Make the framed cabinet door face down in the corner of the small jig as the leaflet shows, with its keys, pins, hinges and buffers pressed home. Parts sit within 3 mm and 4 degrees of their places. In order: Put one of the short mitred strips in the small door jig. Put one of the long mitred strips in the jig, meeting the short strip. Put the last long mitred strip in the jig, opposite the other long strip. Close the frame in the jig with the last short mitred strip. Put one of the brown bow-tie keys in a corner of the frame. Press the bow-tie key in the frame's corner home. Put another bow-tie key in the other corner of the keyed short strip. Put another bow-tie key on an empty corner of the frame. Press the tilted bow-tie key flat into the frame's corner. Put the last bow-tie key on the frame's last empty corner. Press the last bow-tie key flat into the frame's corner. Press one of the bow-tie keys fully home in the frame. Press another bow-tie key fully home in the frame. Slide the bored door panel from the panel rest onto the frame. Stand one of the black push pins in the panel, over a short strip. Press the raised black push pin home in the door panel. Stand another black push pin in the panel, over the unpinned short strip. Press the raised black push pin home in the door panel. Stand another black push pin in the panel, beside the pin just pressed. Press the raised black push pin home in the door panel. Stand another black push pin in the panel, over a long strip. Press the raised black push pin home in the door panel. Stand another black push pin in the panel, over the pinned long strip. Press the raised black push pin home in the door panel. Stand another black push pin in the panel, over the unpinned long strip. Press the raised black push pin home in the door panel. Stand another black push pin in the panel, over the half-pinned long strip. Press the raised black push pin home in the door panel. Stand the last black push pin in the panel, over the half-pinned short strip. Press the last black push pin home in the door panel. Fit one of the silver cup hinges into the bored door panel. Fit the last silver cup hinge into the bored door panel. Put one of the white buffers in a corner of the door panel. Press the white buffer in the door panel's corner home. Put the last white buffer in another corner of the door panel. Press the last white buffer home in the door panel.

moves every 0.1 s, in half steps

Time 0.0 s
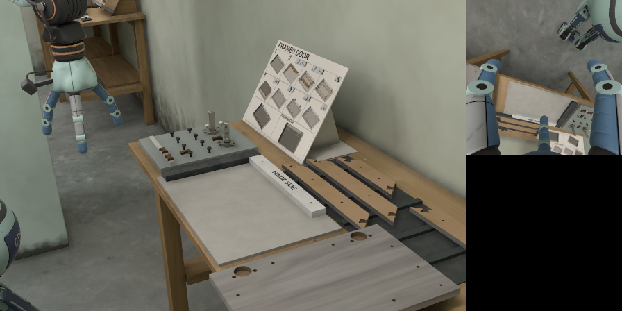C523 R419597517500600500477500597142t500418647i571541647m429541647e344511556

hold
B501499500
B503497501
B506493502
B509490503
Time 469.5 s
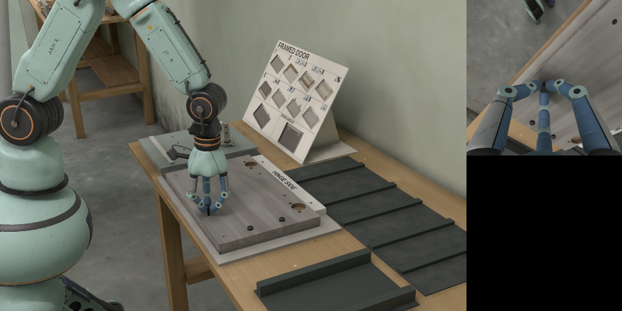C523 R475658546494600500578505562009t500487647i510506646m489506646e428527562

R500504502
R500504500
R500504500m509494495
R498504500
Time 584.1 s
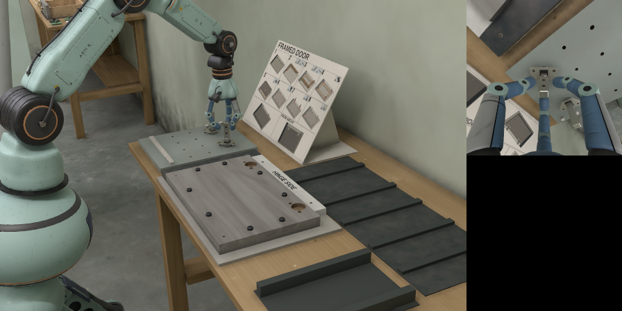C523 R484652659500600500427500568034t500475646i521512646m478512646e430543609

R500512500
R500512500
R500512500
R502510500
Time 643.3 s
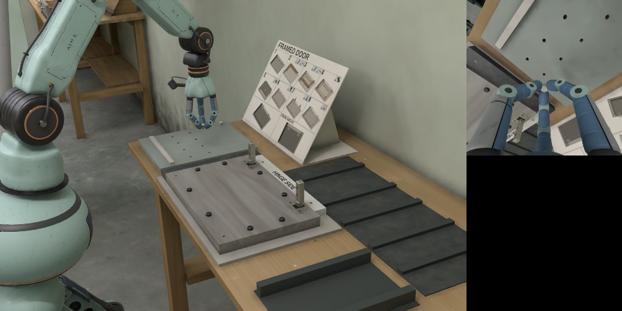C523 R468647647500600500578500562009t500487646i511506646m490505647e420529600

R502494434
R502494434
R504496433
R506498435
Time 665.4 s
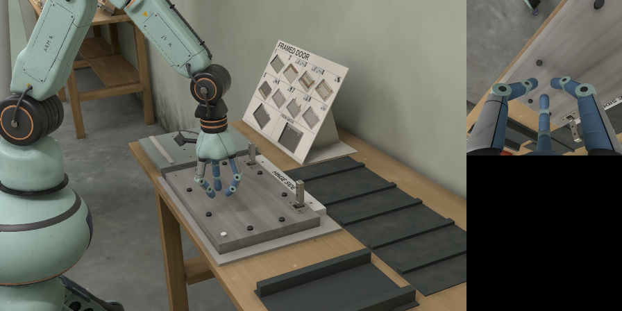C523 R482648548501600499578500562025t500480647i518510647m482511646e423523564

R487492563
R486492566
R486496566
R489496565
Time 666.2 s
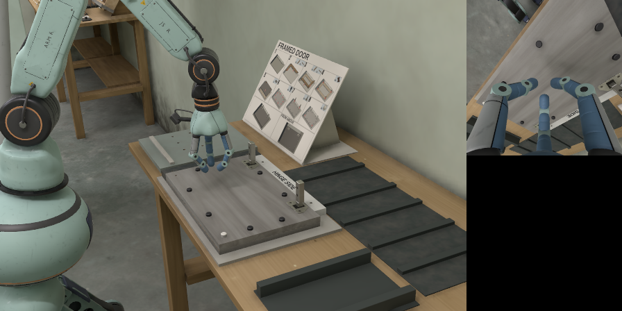C523 R477646577500600499578500562025t500479647i518510647m482511646e417520573

R488498565
R488498565
R489500565
R494500565
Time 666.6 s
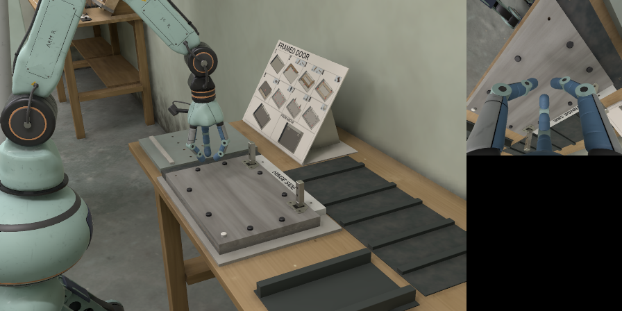C523 R475645591500600499578500562025t500479647i518510647m482511646e415520578

R494500567
R494500565
R493500564
R493500564
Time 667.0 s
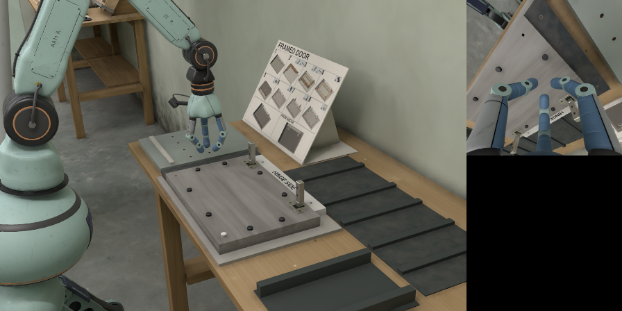C523 R473645606500600499578500562025t500479647i518510647m482511646e416521582

R494502565
R494502567
R496502567
R498502566
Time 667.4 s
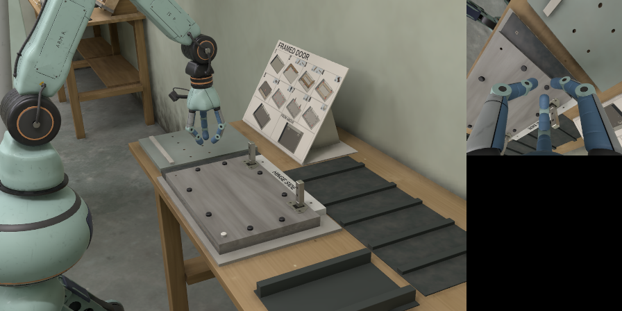C523 R472645618500600499578500562025t500479647i518510647m482511646e417523588

R498502566
R501504568
R503502567
R503502567
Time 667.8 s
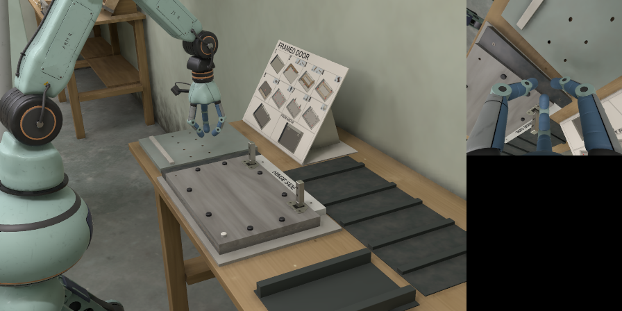C523 R472646635500600499578500562025t500479647i518510647m482511646e420527595

R503502567
R503504567
R503504567
R502504565
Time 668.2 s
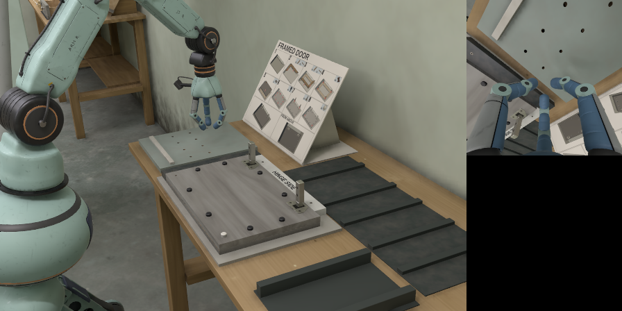C523 R472647650500600499578501562025t500479647i518510647m482511646e422532602

R500504566
R502504565
R504504565
R504504565
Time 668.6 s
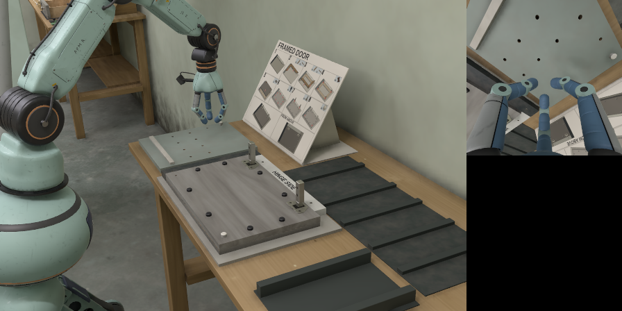C523 R473647664500600499578501562025t500479647i518510647m482511646e424538610

R505506567
R507508568
R509510570
R510512574
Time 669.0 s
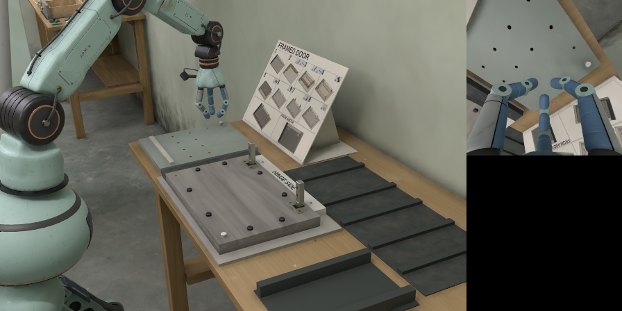C523 R474649679500600499578501562025t500479647i518510647m482511646e426547619

R511514578
R514516579
R516518572
R516524562
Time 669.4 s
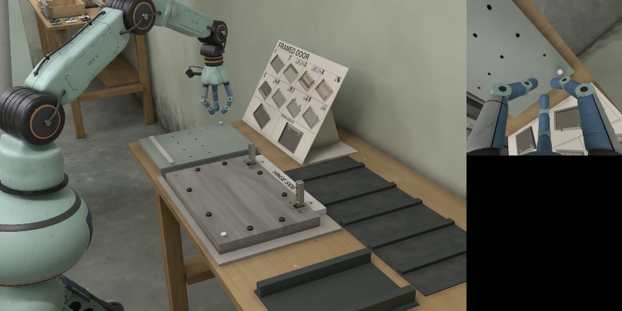C523 R477652696500600499578501562025t500479647i518510647m482511646e429562630

R514526548
R507528527
R501530512
R501528504
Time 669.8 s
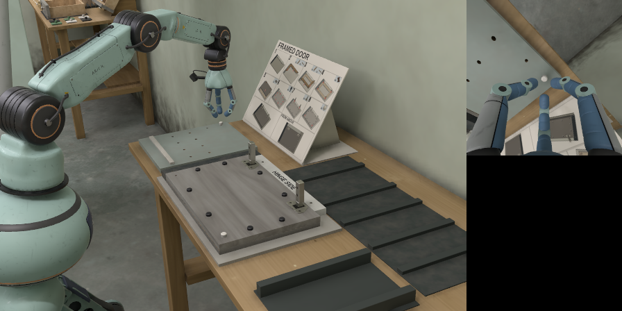C523 R479658703500600499578501562025t500479647i518510647m482511646e430573635

R502526501
R502516500
hold
hold
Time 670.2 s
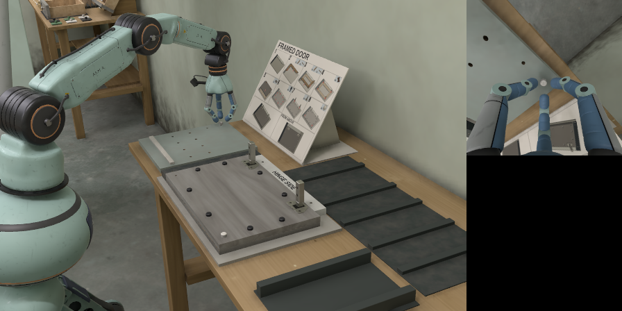C523 R479662703500600499578500562025t500479647i518510647m482511646e430575635

hold
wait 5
R500502500
R498504500
R498506499
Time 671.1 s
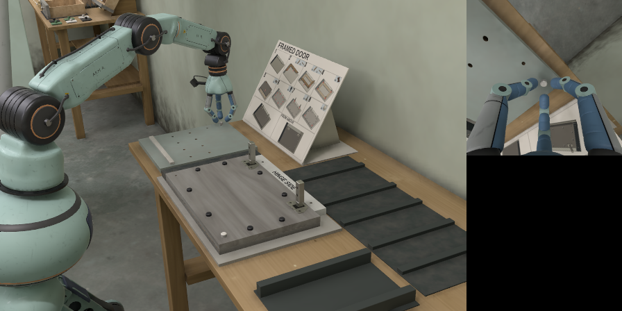C523 R479662703500600499578500562025t500479647i518510647m482511646e430575635

R498506499
R498506500
R498508500
R500510500
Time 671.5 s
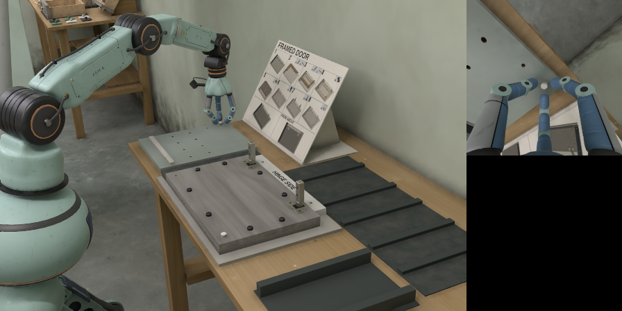C523 R478664703500600499578500562025t500479647i518510647m482511646e430575635

R500510500
R500506500
R500504500
R500504500
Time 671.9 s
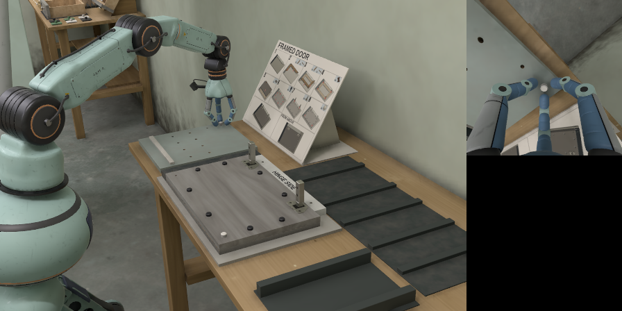C523 R478666703500600499578500562025t500479647i518510647m482511646e430576636

R502504500
hold
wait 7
Rt500505500i496498500m503498500
R498500500
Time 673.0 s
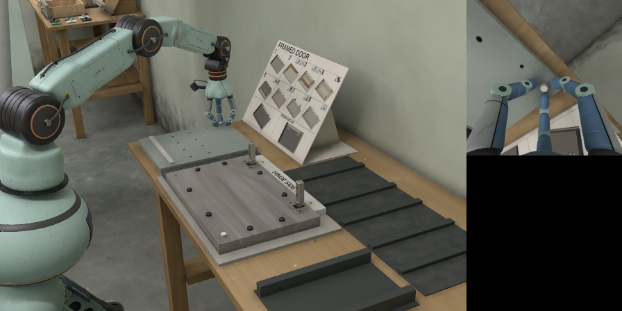C523 R479666703500600499578500562024t500480647i517510647m482510646e431576636

Rt500505500i496498500m503498500
Rt500505500i495497500m504498500
Rt500505500m504498500
Rt500505500i495497500m504498500
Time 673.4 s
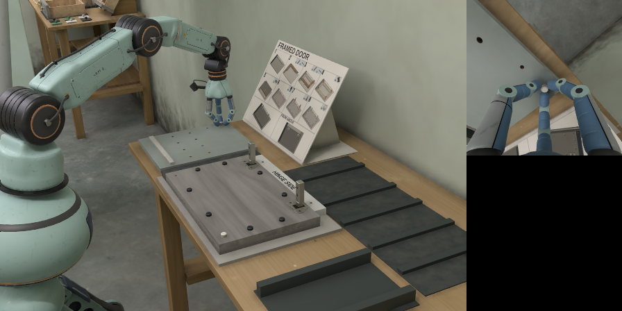C523 R478666703500600499578500562012t500487647i512507647m487508646e430576636

Rt500505500i495497500m504498500
Rt500502499i496498498m503498499
Rt500505497i493496495m507496496
Rt500507495i490494493m510494494
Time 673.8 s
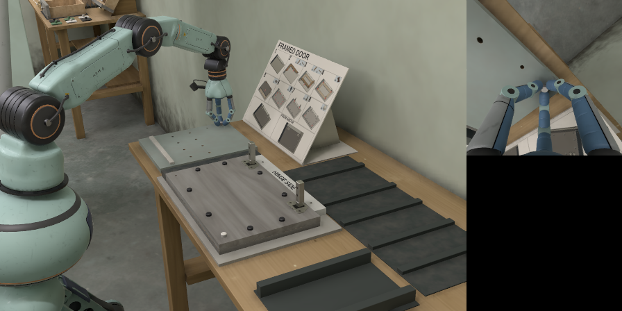C523 R478666703500600499578500562009t500489647i511506647m488507647e430576636

hold
hold
Rm508495495
hold
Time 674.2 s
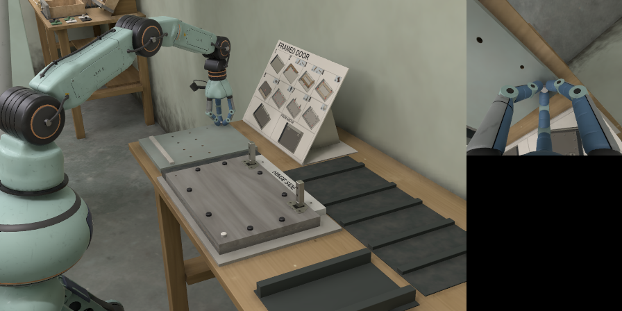C523 R478666703500600499578500562008t500489646i510506646m488507646e430576636

Ri491496495
hold
hold
hold
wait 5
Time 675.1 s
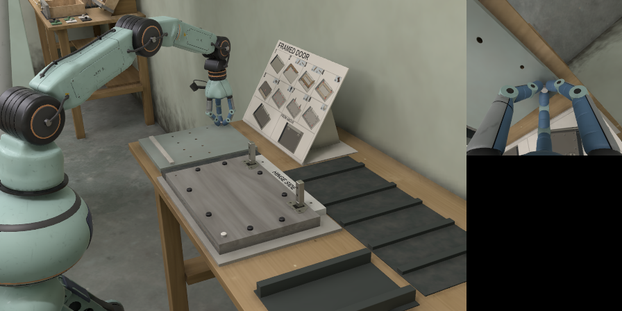C523 R478666703500600499578500562008t500489646i510506646m488507646e430576636

R500496500
R500492500
R500490500
R500490500
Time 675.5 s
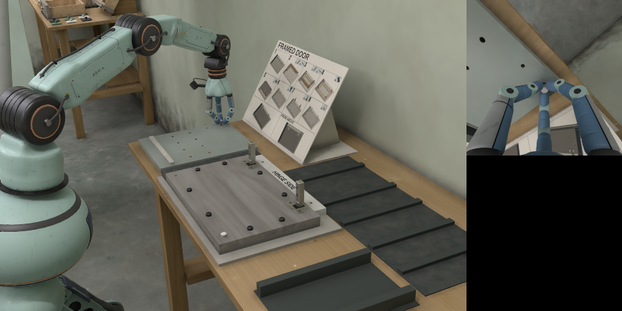C523 R479664703500600500578500562008t500489646i510506646m488507646e430576635

R500492498
R500492498
R500492500
R500494502
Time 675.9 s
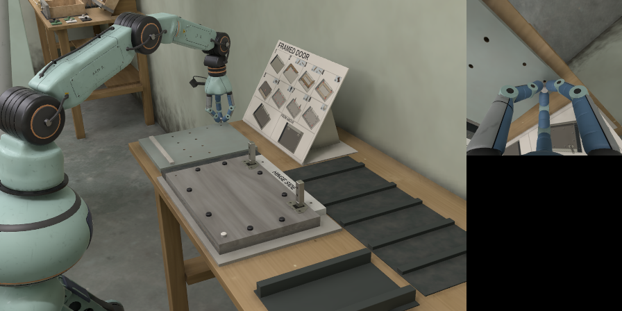C523 R478663702500600499578500562008t500489646i510506646m488507646e430574635

R499496502
hold
hold
hold
R500484500
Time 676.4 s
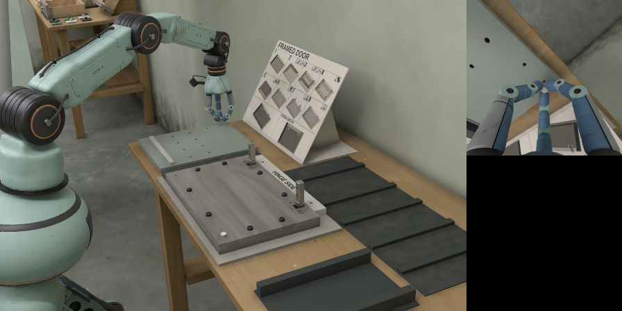C523 R478662703500600499578500562008t500489646i510506646m488507646e430574635

R500468498
R498462490
R494466477
R491472457
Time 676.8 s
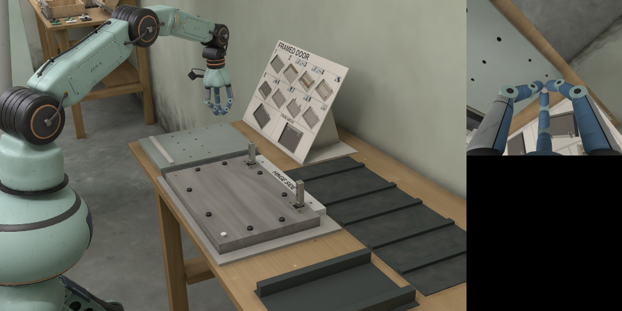C523 R478655700500600500578500562008t500489646i510506646m488507646e429568633

R484476438i491495495m509496495
R479482427
R477488425
R478494429
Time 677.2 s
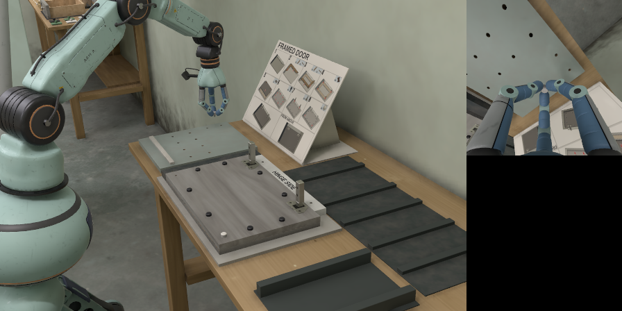C523 R474651686501600500578499562008t500489646i510506646m488507646e426551623

R481498433
R481500435500500500500
R479500435
R481498435500500498500
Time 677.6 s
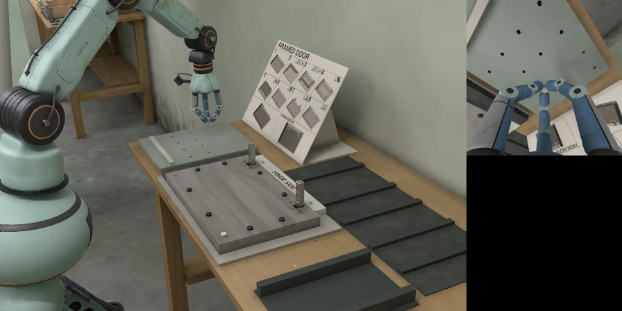C523 R469651671501600501578499562008t500489646i510506646m488507646e424540614

R484498436
R482498436
R482500436
R481500435500500498500
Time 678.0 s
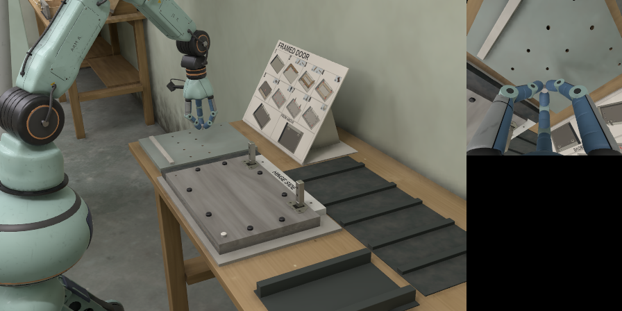C523 R466651657502600501578498562008t500489646i510506646m488507646e420533606

R481500435
R481500433
R483500432
R483500434500500498500
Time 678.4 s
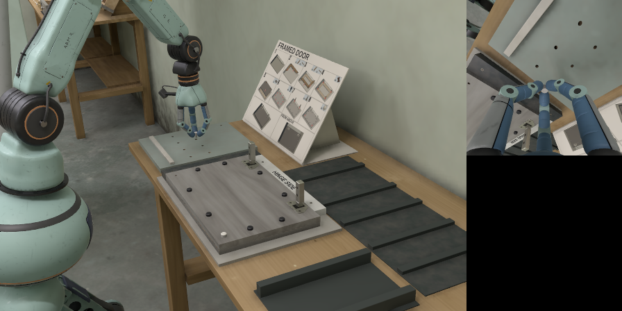C523 R462651642503600501578497562008t500489646i510506646m488507646e417526598

R481502435
R481500435
R482500436
R482502438500500498500
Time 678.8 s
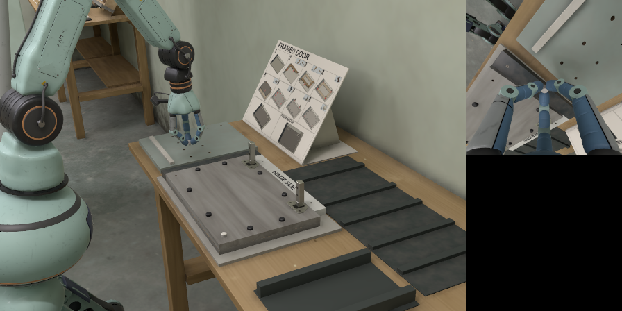C523 R458651628504600501578496562008t500489646i510506646m488507646e413522590

R479504435
R477502434
R479502433
R479506431
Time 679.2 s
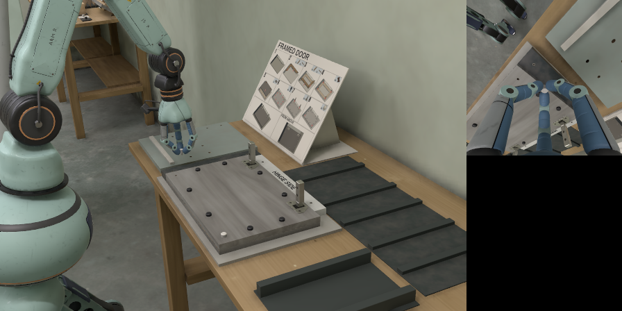C523 R453652614505600502578495562008t500489646i510506646m488507646e408518584

R479512431
R484516446
R491520465
R499522486
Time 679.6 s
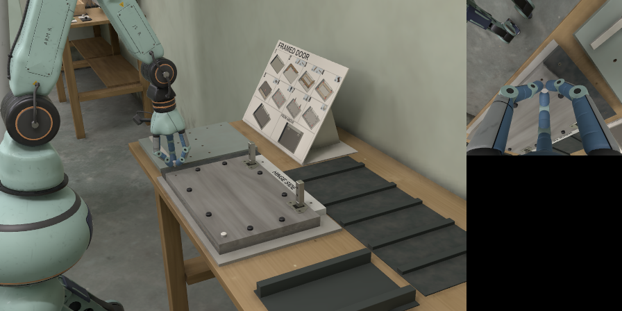C523 R450655602505600502578495562008t500489646i510505646m488507646e408517581

R499522496
R500512500
hold
hold
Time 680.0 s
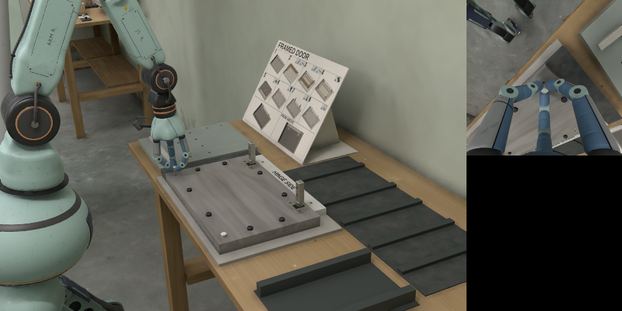C523 R450658601505600501578496562008t500489646i510505646m488507646e410518582

Rt500506497i490496495m508495496
hold
hold
hold
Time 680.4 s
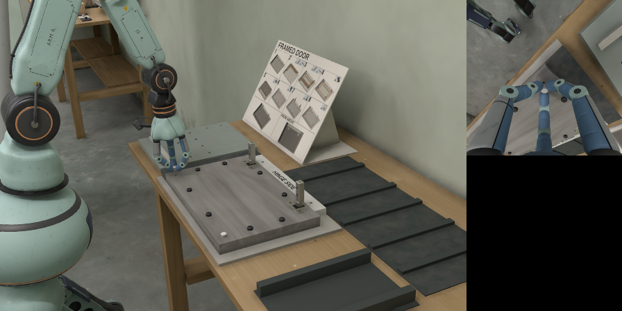C523 R450658601505600501578496562008t500489646i510506646m488507646e410518582

hold
R500504500
R500506500
R500508500
R500506500
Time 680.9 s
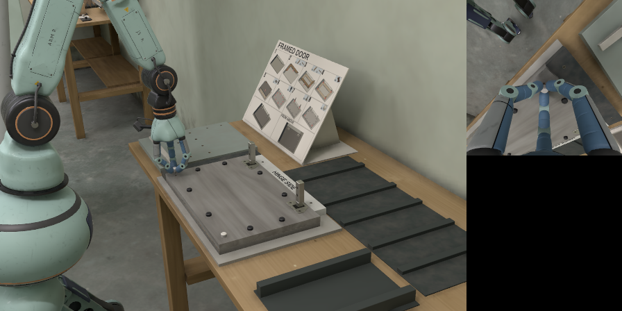C523 R450659601505600501578496562008t500489646i510506646m488507646e411519582

hold
hold
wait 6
R500502500
R498502499
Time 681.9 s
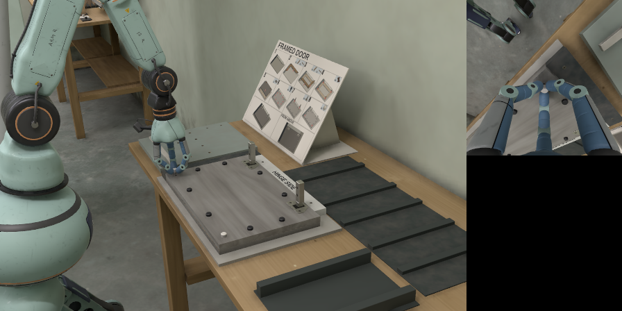C523 R450659601505600501578496562008t500489646i510506646m488507646e412519582

R498502499
R500504500
hold
R500504500
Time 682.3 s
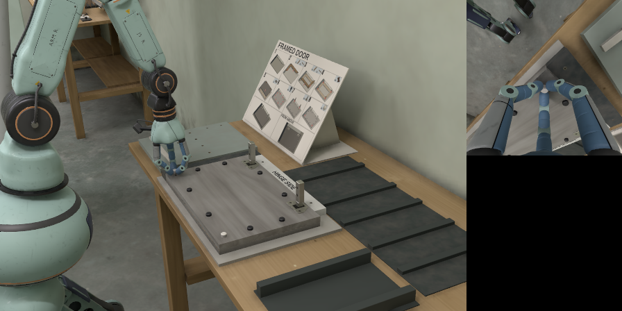C523 R450660601505600501578496562008t500489646i510506646m488507646e412519583

R498504500
hold
R500500500
hold
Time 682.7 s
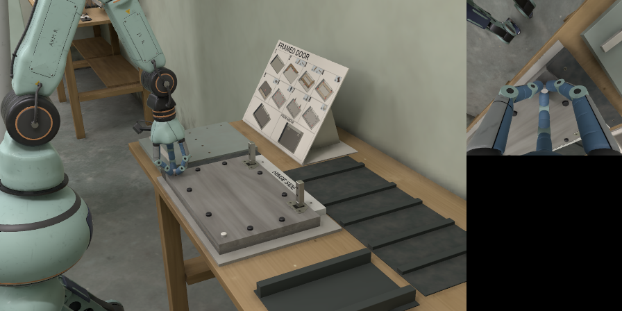C523 R449660601505600501578496562008t500489646i510506646m488507646e412520583

hold
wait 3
Rm510496495
hold
hold
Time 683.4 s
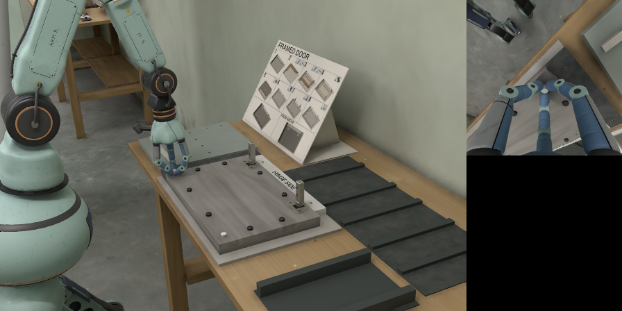C523 R449660601505600501578496562008t500490646i510506646m488507646e412520583

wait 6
R500502500
hold
R500504500
hold
hold
R500504500
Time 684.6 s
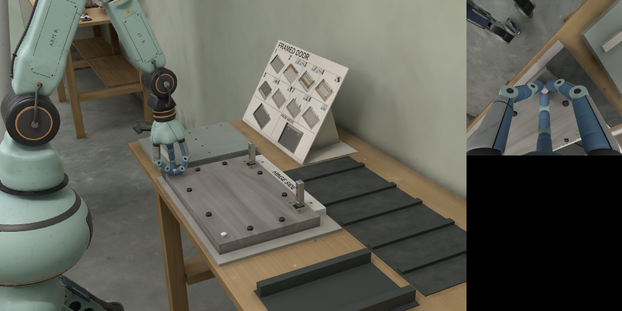C523 R449660601505600501578495562008t500490646i510506646m488507646e412520583

R500506500
hold
R500500500
hold
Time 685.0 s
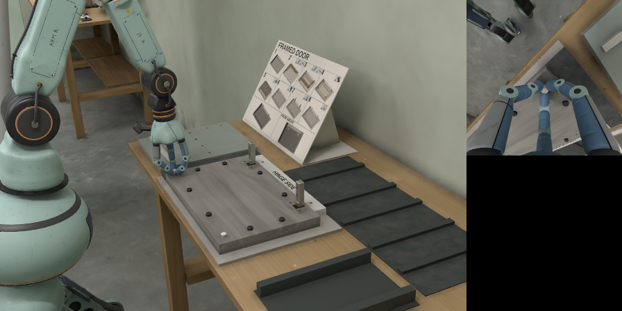C523 R449660601505600501578495562008t500490646i510506646m488507646e412520583

hold
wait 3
Rt500505498m509495495
hold
hold
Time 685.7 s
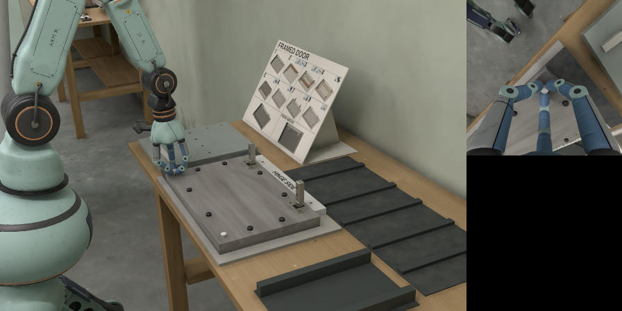C523 R449660601505600501578496562008t500489646i510506646m488507646e412520583

hold
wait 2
R500500500
hold
R500498500
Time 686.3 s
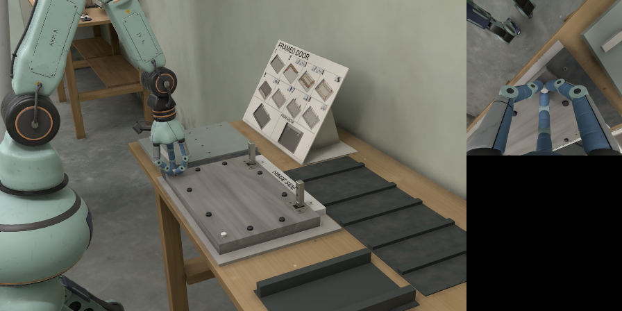C523 R449660601505600501578496562008t500489646i510506646m488507646e412520583

hold
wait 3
R502498500
hold
R500500500
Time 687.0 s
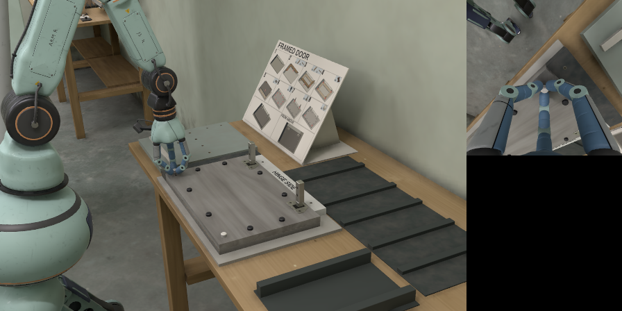C523 R450660601505600501578496562008t500489646i510506646m488507646e412519583

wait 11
R502502500
hold
R502504500
R500504500
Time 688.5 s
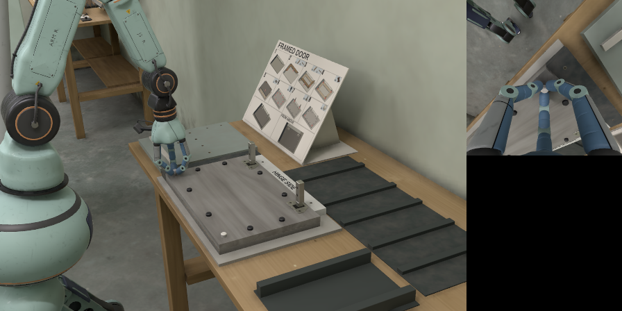C523 R450660601505600501578496562008t500489646i510506646m488507646e413520583

R500504500
hold
R500502500
R498504500m508495496
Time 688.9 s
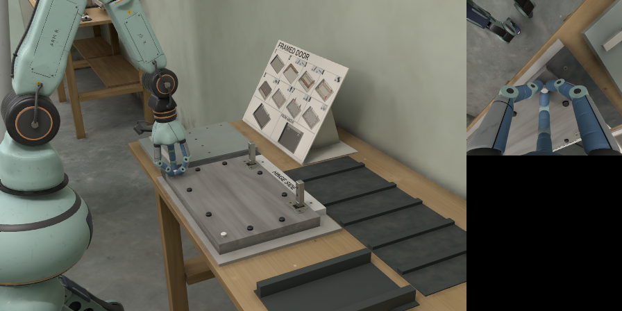C523 R450661601505600501578496562008t500489646i510506646m488507646e413520583

hold
hold
hold
hold
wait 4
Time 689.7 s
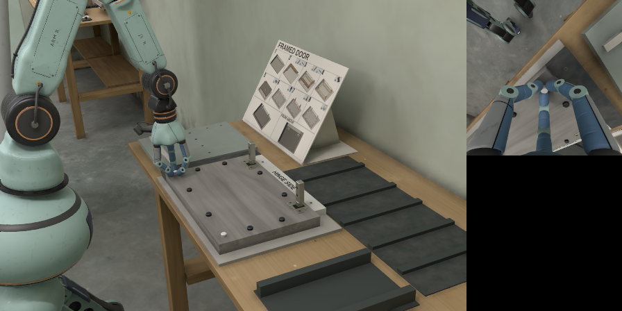C523 R450661601505600501578496562008t500489646i510506646m488507646e413520583

Rt500503499i494497497m506497498
Rt500501500i499499500m501499500
Rt500498500i502501500m499501500
R500502500t500496500i503502500m497502500
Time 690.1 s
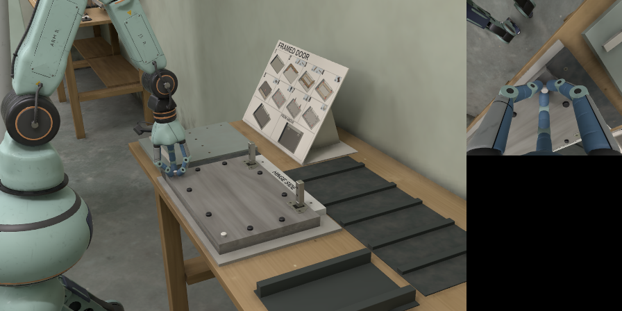C523 R450661601505600501578496562011t500488646i511507647m486508646e413520583

Rt500493500i505503500m495503500
Rt500492501i506503500m495503500
Rt500492501i506503500m499501500
Rt500493501
